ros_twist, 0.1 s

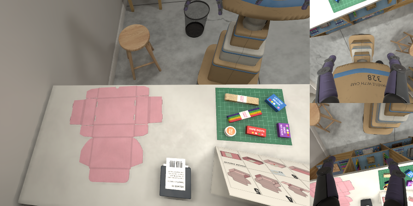R 302 -277 1039, 0 0 -100, 0 100 0, 126, tips 0 -74 146, 0 74 147. L 283 -5 1089, 0 0 -100, 0 -100 0, 126, tips 0 75 146, 0 -74 147. Base. Camera 919 -191 1573, -27 -24 -93, -33 93 -15

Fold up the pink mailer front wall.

right_twist: {linear: {x: 0.002, y: 0.004, z: 0.000}, angular: {x: 0.00, y: 0.00, z: 0.00}}
right_gripper: {position: 0.126}
right_thumb: {thumb_x: 0.000, thumb_y: 0.000, thumb_z: 0.000}
right_index: {index_x: 0.000, index_y: 0.000, index_z: 0.000}
left_twist: {linear: {x: 0.003, y: 0.004, z: 0.000}, angular: {x: 0.00, y: 0.00, z: 0.00}}
left_gripper: {position: 0.126}
left_thumb: {thumb_x: 0.000, thumb_y: 0.000, thumb_z: 0.000}
left_index: {index_x: 0.000, index_y: 0.000, index_z: 0.000}
cmd_vel: {linear: {x: 0.000, y: 0.000}, angular: {z: 0.40}}
